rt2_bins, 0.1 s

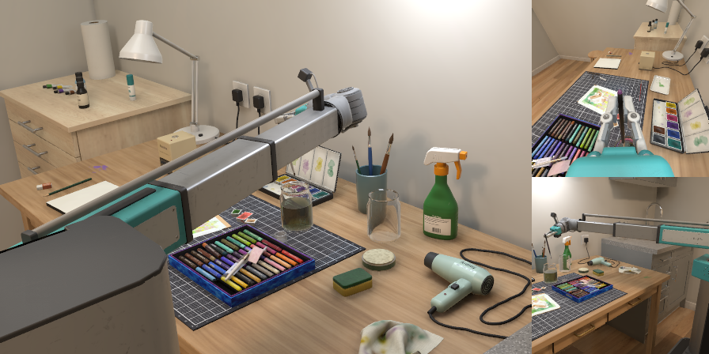R 508 -838 292, 92 30 -26, 31 -95 0, 6. Camera -814 168 826, 75 -54 -38, -61 -79 -7

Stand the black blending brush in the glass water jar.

0 127 125 128 128 128 128 255
